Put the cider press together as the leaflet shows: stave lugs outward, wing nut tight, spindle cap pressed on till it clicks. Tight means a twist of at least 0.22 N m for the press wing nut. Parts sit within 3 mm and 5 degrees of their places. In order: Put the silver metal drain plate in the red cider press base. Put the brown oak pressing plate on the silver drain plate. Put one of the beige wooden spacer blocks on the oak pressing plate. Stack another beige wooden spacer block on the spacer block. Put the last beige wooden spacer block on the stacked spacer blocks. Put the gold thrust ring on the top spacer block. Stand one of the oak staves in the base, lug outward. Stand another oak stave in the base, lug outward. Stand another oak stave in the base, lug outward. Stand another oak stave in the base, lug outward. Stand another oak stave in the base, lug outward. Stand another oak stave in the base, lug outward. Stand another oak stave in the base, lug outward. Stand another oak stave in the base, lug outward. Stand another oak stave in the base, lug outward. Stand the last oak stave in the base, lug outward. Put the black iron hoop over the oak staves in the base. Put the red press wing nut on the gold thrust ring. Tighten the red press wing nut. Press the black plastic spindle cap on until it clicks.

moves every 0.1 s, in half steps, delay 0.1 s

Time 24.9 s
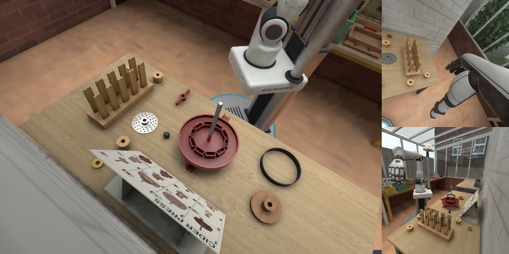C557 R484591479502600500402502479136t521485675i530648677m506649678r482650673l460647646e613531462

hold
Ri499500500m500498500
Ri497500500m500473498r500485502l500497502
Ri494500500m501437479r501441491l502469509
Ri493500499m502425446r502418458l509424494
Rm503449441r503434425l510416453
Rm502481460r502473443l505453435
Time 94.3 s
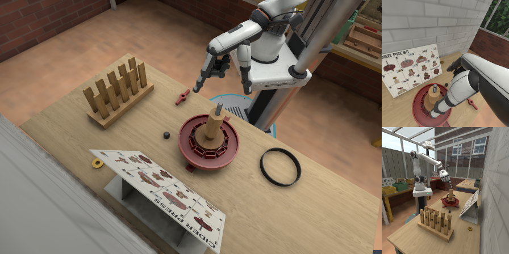C557 R534608360503591458400501496098t521484675i522645677m509562606r486557594l470556585e608523478

hold
B504506500
B510518500
B518531500
B524541500
B528547501
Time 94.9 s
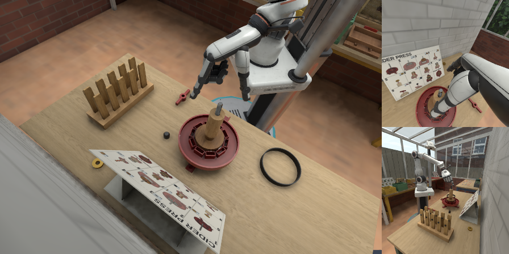C557 R531608350503590457400501496098t521484675i522645677m509562606r486557594l470556585e605523470

B528549501
B527547500
B524542500
B519534500
B513522500
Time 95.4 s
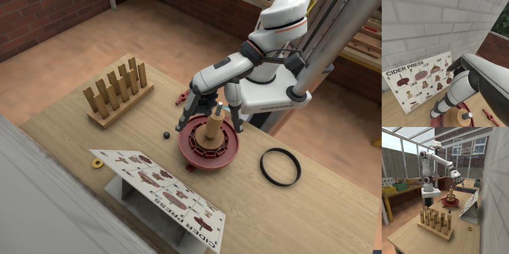C557 R521608322503591458400501496098t521484675i522645677m509562606r486557594l470556585e596523443

hold
hold
hold
hold
hold
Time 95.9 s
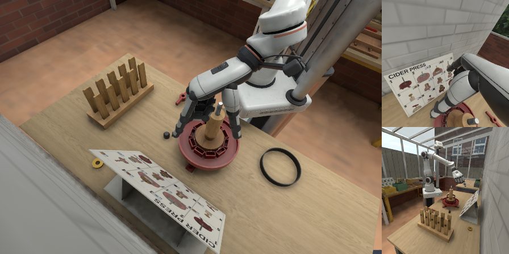C557 R520608319503591458400501496098t522484675i522645677m509562606r486557594l470556585e594523437

hold
hold
hold
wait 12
R470500512502490501500t500503501i500498501
R439502522505482503500t500509502i500493501
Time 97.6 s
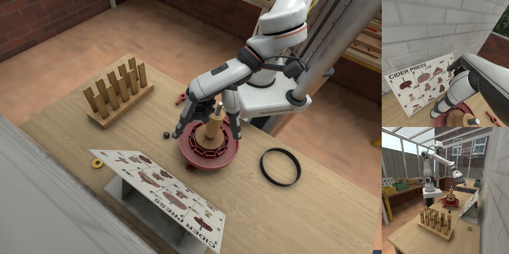C557 R520608319503591458400501495098t522484675i522645677m509562606r486557594l470556585e594523437

R424508527505478503500t500513501i500489500
R424516527505476503500t500512500i500489500
R424522527507478504500t499510500i499490500
R429524526506482506500t499511500i499488500
R434526526503482506500t500512500i500489500
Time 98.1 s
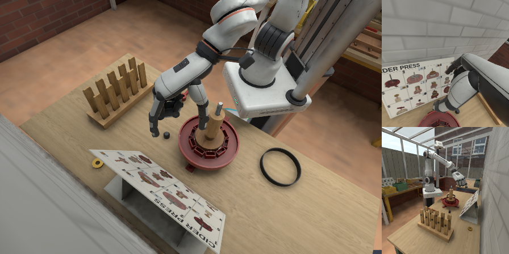C557 R498613326510594466404500473068t521504677i521625678m509562606r486557594l470556585e591522427

R435528525503482506500t500510500i500490500
R438530524503482506500t500510500i500489494
R439530522503482506500t500509498i500489489
R434532522503480506500t500509494i502489481
R434536522504480505500t501509488i501496491
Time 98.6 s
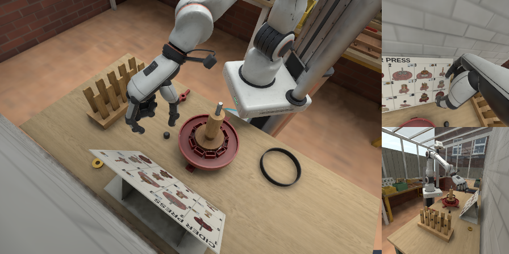C557 R481622331512595472411498455040t521522674i522605665m509562606r486557594l470556585e579523418

R434540522504480505500t501508484i501496491
R428544521505476507500t500503491
R417552519507472508500t501504490
R412560516507470508500t500503499i500499501m500500499r500500499
R414564512504468509500t500499500i500500501m499500500r500501500
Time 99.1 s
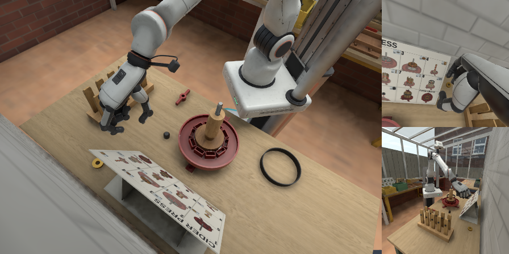C557 R460635336513597481425498434028t523531657i523601657m509562605r486557594l470556585e556529410

R420564507504468509500t499500501i500499499
R424568500506466510500t500504499i501496498m500500498r500500498l500500498
R431568492506466510500t501501498i500501500m501500500r500499500l501500500
R438570487506466510500t501501497m500500501r500500501l500500501
R443572483505468512500t501499497
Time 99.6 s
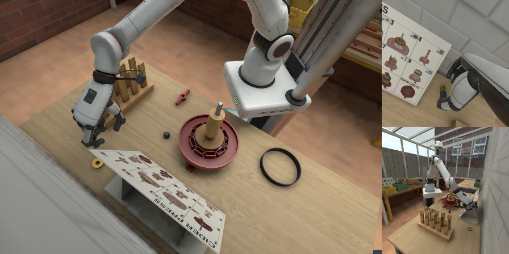C557 R441652336511599491448498415027t523533657i524600656m509562605r486557593l470556584e535543404

R445576479505468512500
R450578475503466511500
R452584472503466511500
R459584476503472511500
R471578483501478510500
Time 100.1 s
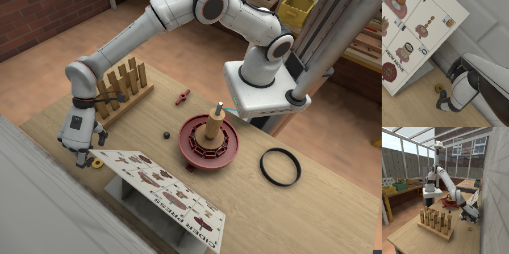C557 R426674330505600499478500403028t524532655i523601657m508562606r486557594l469556585e515568397

R484562491499486506500
R495544497
R500520500
hold
hold
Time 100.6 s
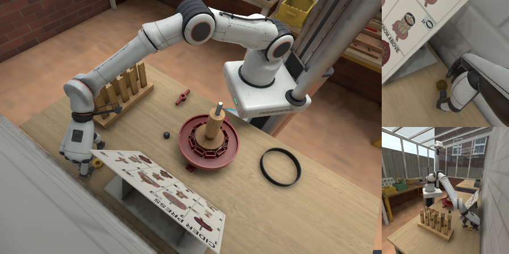C557 R422687328502600499486499401028t524532655i523601657m508562606r486557594l469556585e509583394

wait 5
R502498501
R502502501
R502508501
R502510501
R500508500
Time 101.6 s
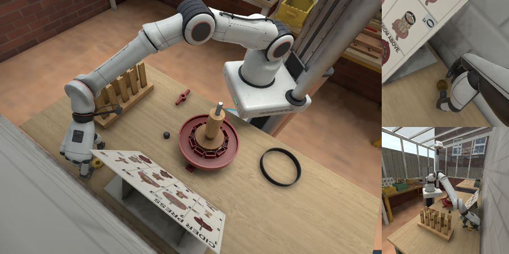C557 R422688327501600499486499401028t524532655i523601657m508562606r486557594l469556585e509583394

R500508500
R502508501
R502508501
R501506503
R501508503
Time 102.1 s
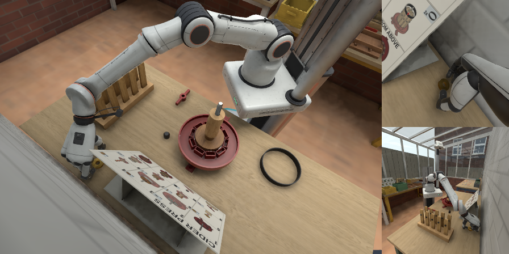C557 R422691327501600499486499401028t524532655i523601657m508562606r486557594l469556585e508585394

R501506503
R502506501
R502506501
R502498501
hold
hold
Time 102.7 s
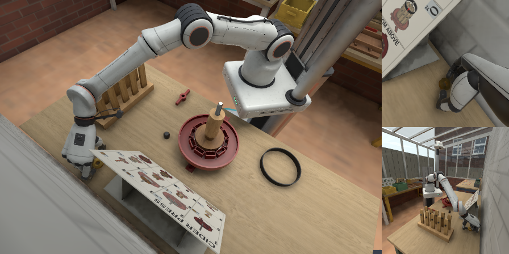C557 R422692327501600499486499401028t524532654i523601657m508562606r486557594l469556585e508586394

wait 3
Rt500505500i500498500
Rt501508500i501495500
R502500504
Rt500499500i501495500
Rt500499499i500498499m500500499r500500499l501500499
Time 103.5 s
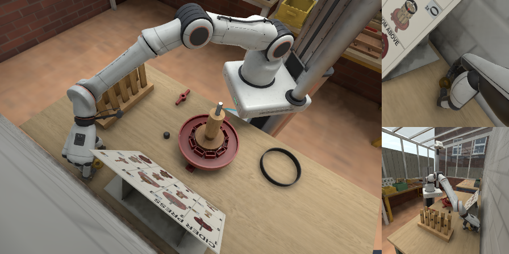C557 R422692327501600499486499401020t524538655i524598657m508562606r486557594l469556585e508586394

R502502501t500504499i501495498m500500496r500500496l501500497
Rt501510497i501492497m501499495l501500496
Ri501492497m501500495r500500496l501501496
Rt501510497i501491497m500500495r500500496l501501496
Rm500500496r500500496l501501497
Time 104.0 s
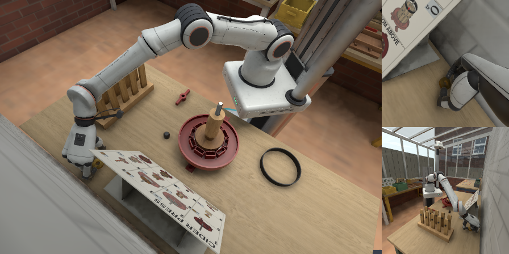C557 R422692327501600499486499401019t524538653i524595655m509562599r486557589l470557580e508586394

Rm500500496r499501496l500501497
Rt500509498m500500496r499501496l500500497
Rm500500496r500501496l500501497
R502498501m500500496r500501496l500501497
R501496503
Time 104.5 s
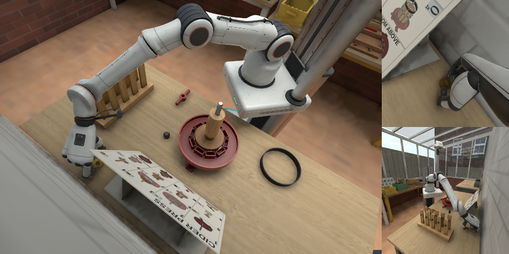C557 R422692327501600499486499401018t524539654i524596656m509562592r486558582l470558574e508586394

R501492503m500502498r499502498l500501498
R501488503
R502482501
R501474503t501510497i502490497m500501499r500502499
R502464504
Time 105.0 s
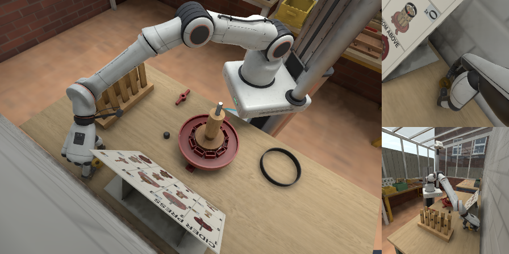C557 R422690327501600499486499401019t524539654i524595656m509564590r486560580l469559573e508585394

R512448516498500499500
R521434528497498498500
R530420540492496498500
R541418549491496495500
R549416554494494494500
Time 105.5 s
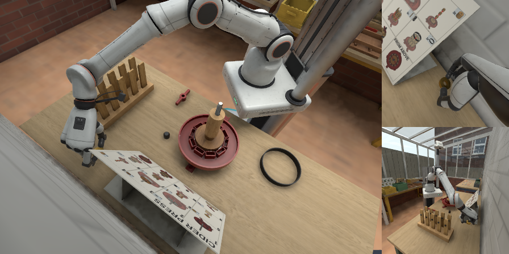C557 R428672335502600494487494401019t524539654i525595656m509564589r486561580l469559572e514567400

R558416552494492494500
R565422547494492494500
R572428540497490494500
R579428532500490493500
R584428526500488496500
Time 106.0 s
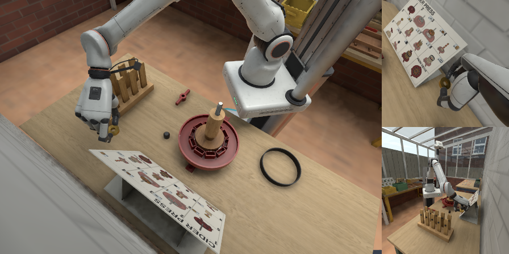C557 R443654346504599490494490401019t524539654i525595656m509564589r486561580l469559572e525550408

R590430520502486497500
R590434516502486497500
R591438511502486497500
R594438509504486498500
R595440507504484498500
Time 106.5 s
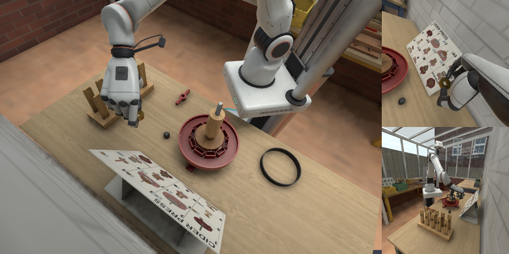C557 R467636350505599490505490401019t524539654i525595656m509564589r486561580l469559572e545534413

R596442505504484498500
R597446504505484499500
R600446503505486499500
R600448503503486499500
R598452502503484499500
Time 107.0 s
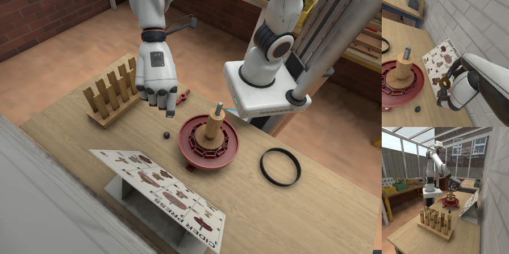C557 R493622351504600494517494402019t524539654i525595656m509564589r486561580l469559572e568525417

R601454501504484500500
R604456500504484500500
R606462501504484500500
R601472501504484500500
R589488498504486500500
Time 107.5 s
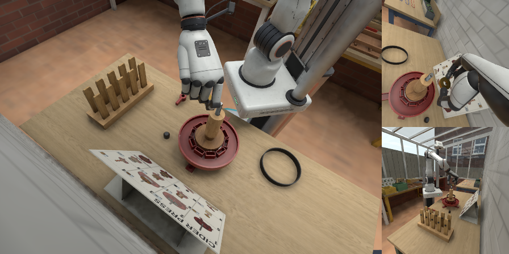C557 R520611351501600498531498405019t524539654i525595656m509564589r486561580l469559572e591522426

R568506498503490499500
R538520499501494498500
R513524501
R502516501
R499506502
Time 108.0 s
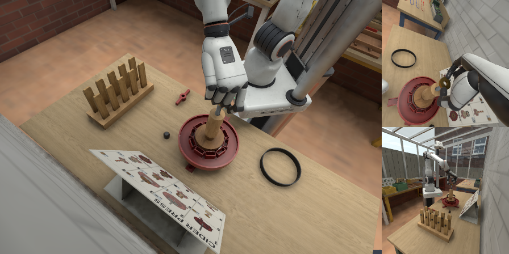C557 R532615350500600500537500407019t524539654i525595656m509564589r486561580l469559572e599523431

hold
hold
hold
R497500501499500497500
R493500500
R492502502
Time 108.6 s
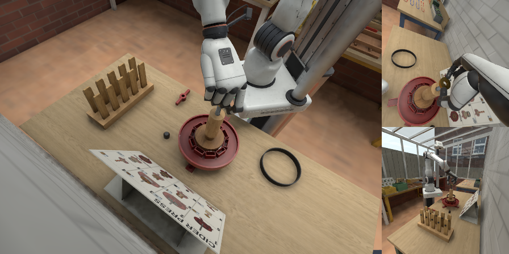C557 R531615350501600500537499407019t524539654i525595656m509564589r486561580l469559572e597523430

R496504502
R499506502
R499508502
R501508503
R501508503
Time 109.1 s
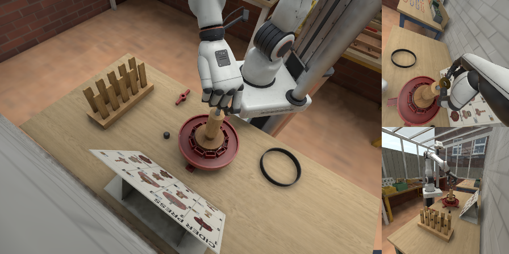C557 R530617350502600500537499407019t524539654i525595656m509564589r486561580l469559572e596523430

R501508503
R499508502
hold
hold
hold
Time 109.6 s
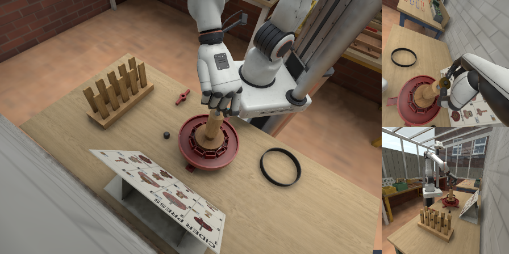C557 R530619350502600500537499407019t524539654i525595656m509564589r486561580l469559572e596523429

R499510502502500492500
R499522502506500485500
R497530501506500485500
R498528499504500489500
R500528500501500494500
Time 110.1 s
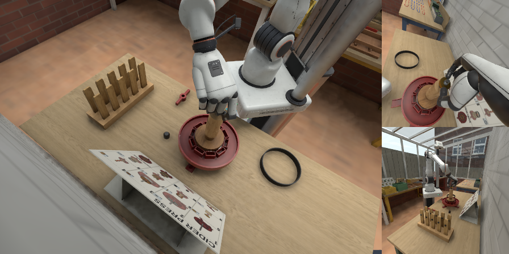C557 R530624350511599503537499407019t524539654i525595656m509564589r486561580l469559572e589522425

R501526503t501508498i501493498
R501520503500500500500t500503499i500497499
R501512503t500499500i500501500
Rt500499500
Rt499498500i500501500
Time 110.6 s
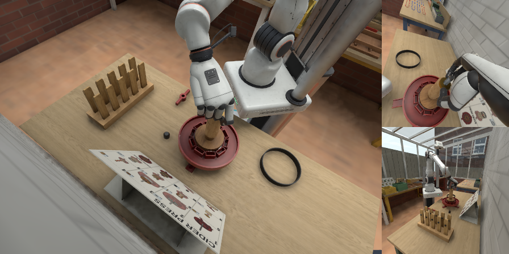C557 R530629350513599504537499407021t525538655i524597657m509564589r486561580l469559572e585522423

Rt500497500i500502500
Rt499496500i499504500
hold
Ri500501500m500498507r500497504l501497504
R500494500t500499500m500497511r500496506l501496505
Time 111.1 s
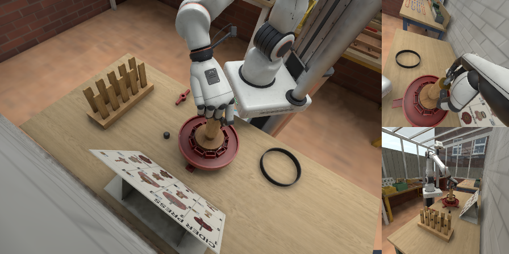C557 R530629350513599504537499407028t524533655i523601657m509564589r486561580l469559573e585522423

R501474503m500498511r500498509l501498507
R501450503m500500508r500499507l500499504
R501428503m500500505r500500506
R500418500i499500500l501500502
R500428500r500500503l501500502
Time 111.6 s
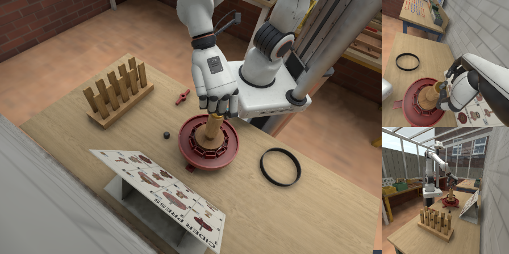C557 R530617350512599504537499407027t524533655i524600657m509562604r486557591l469555580e589522425

R501448503m500500501l501500503
R501470503
Rl500500502
hold
hold
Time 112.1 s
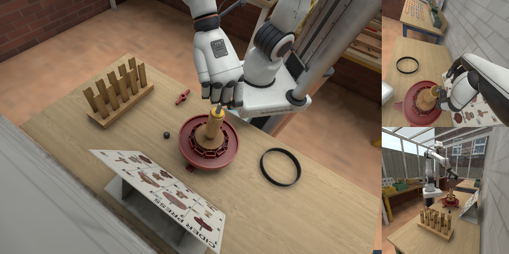C557 R530608350512599504537499407027t524533655i523600657m509561605r486557594l470555584e592522427

hold
hold
R499500502
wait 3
Rt500499501i500502502
Rt500492511i498512513
Rt500475520i497529520
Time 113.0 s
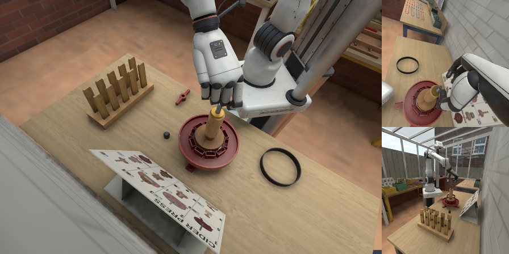C557 R530608350513599504537499407027t524532655i523601657m509561605r486557594l470555584e592522427

Rt502462518i499538515
Rt500464508i501529505
Rt497479500i501511500
Ri501505499
Rt498498499i500503499
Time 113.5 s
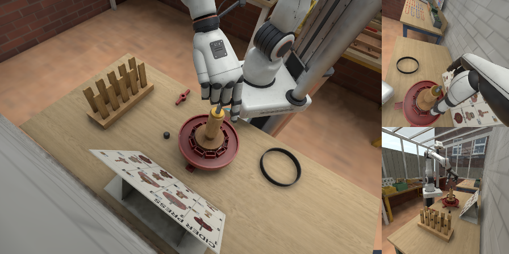C557 R530608350513599504537499407095t523487676i521646677m509561605r486557594l470555584e592522427

hold
hold
hold
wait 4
R493488508502512501500t500508502i500497501
R484478512502524501500t500514502i500492502
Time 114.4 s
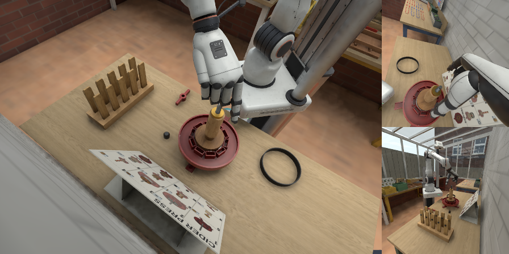C557 R530608350513599504537499407099t521485675i521648676m509561605r486557594l470555584e592522427

R479472516503532502500t500516501i500489502
R478472517503534502500t500511500i500489501
R477474519503536502500t500510500i500489500
R475480520505536503500t500512500i500490500
R473484519505538503500t500512500i500491500
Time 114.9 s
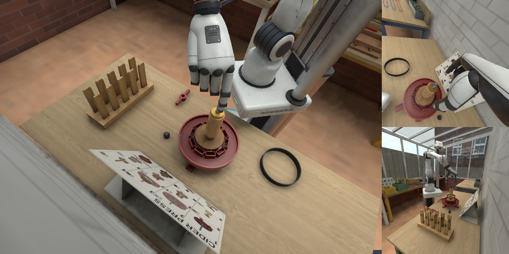C557 R525602354513599503509502400070t521505677i522632679m509561605r486557594l470555584e600523431

R476488518505538503500t500510500i500490500
R476490518503538502500t500509500i500491500
R476490518503536502500t500509500i500490500
R477492519503536502500t500508500i500490500
R477494519505536503500t500509500i500489500
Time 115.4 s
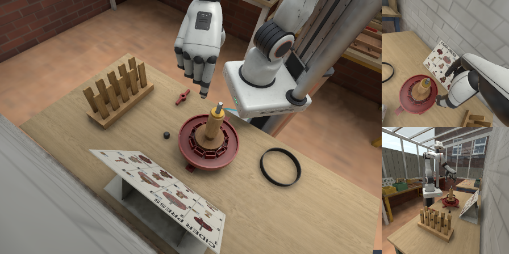C557 R518599359514599503473506404045t521522677i522616679m509561605r486557594l470555584e607525434

R476496518506538501500t500509500i500487500
R476498518504538500500t500510500i500486500
R477498519503536502500t500510500i500486500
R479498520503536502500t500510499i500492499
R477498519504536500500t500504499i500495499
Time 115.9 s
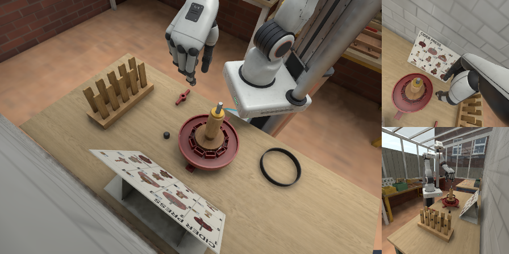C557 R513598363515599501441510420020t521537677i522595679m509561605r486557594l470555584e612526436

R476500521504538500500t500499500
R476500521504538500500t500502499i500494499m500500499r500500499l501500499
R477502519503536499500t500501500i500499500m500501500r499500500l501500500
R477502519503538499500t500502500i500499500r499500500
R478502522503538502500t501508498i501493498m500500497r500500497l500501498
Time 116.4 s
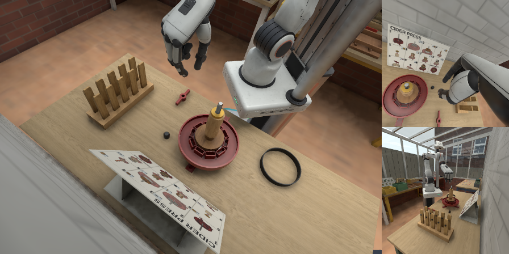C557 R507598368517599498417513446011t522542676i522588677m509562605r486557593l470555584e614527438

R480500523503536502500t500499500i499500500m499500500r501500500l500500501
R481502521503536499500t500504499i500496499m500500499r500500499l500500499
R481504521503538499500t499497501i499505501m500500502r500500502l500500502
R480504523504538500500t500501500i500499500m500500501r500500501l501500500
R481502521504536500500t499498501i499504501l500500501
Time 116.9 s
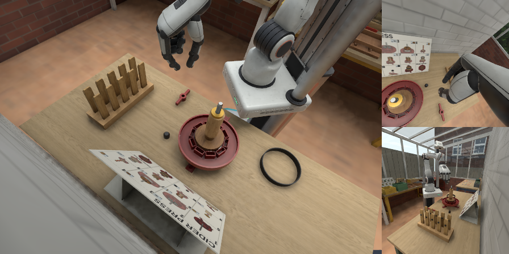C557 R502598373516599493403514479006t522546675i522585677m509562604r486557593l470556584e613527439

R481504521503538499500m500500501
R481506521503538499500
R481506521503536499500
R481504521504536500500l501500500
R481506521503538499500
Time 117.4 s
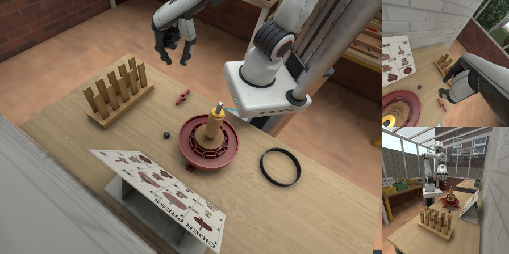C557 R496600379513599488403515517010t521543676i522589678m509562606r486557594l469556584e608526437

R481506521503538499500
R482506522503538499500
R483506520503538499500
R483506520503538499500
R482508522504538498500
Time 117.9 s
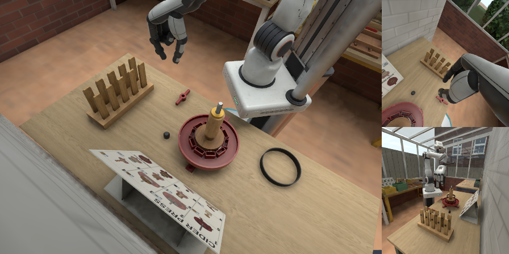C557 R491601383508599485413514548010t521543676i522589678m509562606r486557594l470556584e603524434

R482508522504538498500
R482508522503536499500
R483508520503538499500
R482508522503538499500
R483506520503538499500
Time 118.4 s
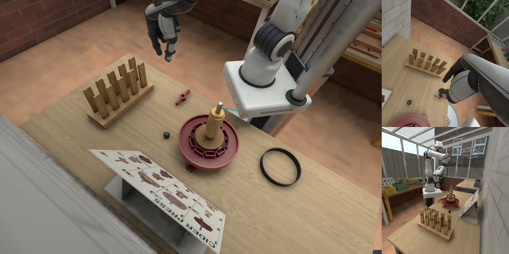C557 R486603388503599485439514578010t521543676i522589678m509562606r486557594l470556584e593522428

R483506520503538499500
R483506520503536499500
R482508522504538498500
R482508522501538498500
R483508520501536498500
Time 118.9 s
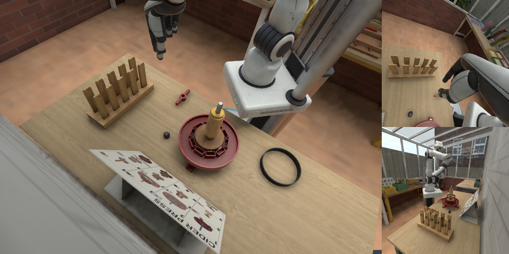C557 R480605393498599486471513595010t521543676i522589678m509562606r486557594l470556584e582523421

R483508520503536499500
R482508522503538499500
R482508522501538498500
R483508520501536498500
R483508520503538499500
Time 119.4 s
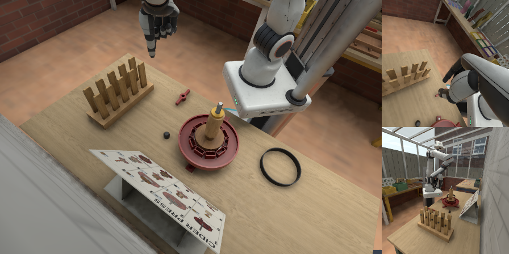C557 R475607398495599488502512599010t521543676i522589678m509562606r486557594l470556584e573524417

R483508520503538499500
R482508522501536498500
R484510523501536498500
R484510523501538498500
R485510521501538498500
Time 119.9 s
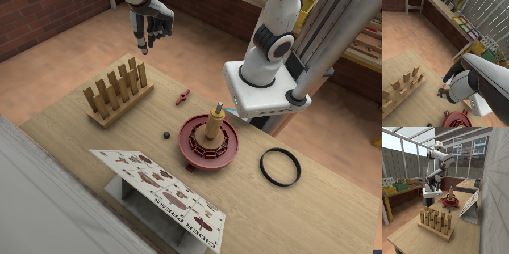C557 R470609403492599492536510593010t521543676i522589678m509562606r486557594l470556584e561527414

R483510520501536498500
R485510521501538498500
R485510521500536500500
R492506514500522500500
hold
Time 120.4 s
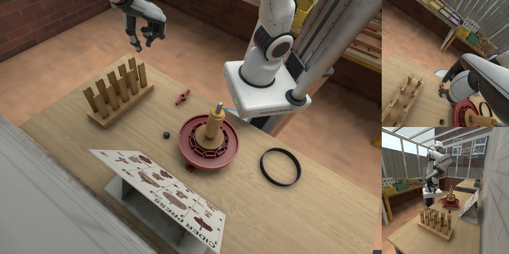C557 R465612409491600496567509574010t521543676i522589678m509562606r486557594l470556584e549532413

hold
hold
hold
hold
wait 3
R496502511500516500500
